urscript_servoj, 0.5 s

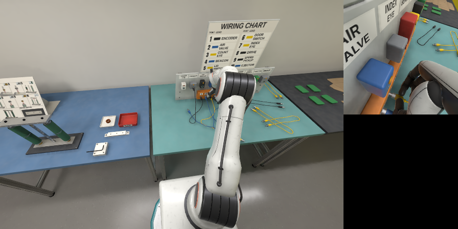R joints 21 44 79 -35 45 83, 757 -286 890, 32 28 -91, -3 -95 -30, 0, tips 25 51 155, 26 79 157, 9 64 91, -15 60 81, -31 59 73. Torso joints 530. Base. Head -8 49. Camera 20 145 1594, 65 -9 -75, -14 -99 0
servoj([0.3615, 0.7611, 1.3753, -0.6116, 0.7941, 1.4565])
rq_move(255)
set_thumb([0.025, 0.051, 0.155])
set_index([0.026, 0.079, 0.157])
set_middle([0.009, 0.064, 0.091])
set_ring([-0.015, 0.060, 0.081])
set_little([-0.031, 0.059, 0.073])
set_torso([0.530])
set_base([0.000, 0.000, 0.0000])
set_head([-0.1355, 0.8489])

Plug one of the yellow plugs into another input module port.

servoj([0.3602, 0.7689, 1.3626, -0.6114, 0.7990, 1.4536])
set_thumb([0.027, 0.061, 0.150])
set_index([0.028, 0.069, 0.152])
set_middle([0.009, 0.064, 0.090])
set_ring([-0.015, 0.061, 0.080])
set_head([-0.1330, 0.8487])
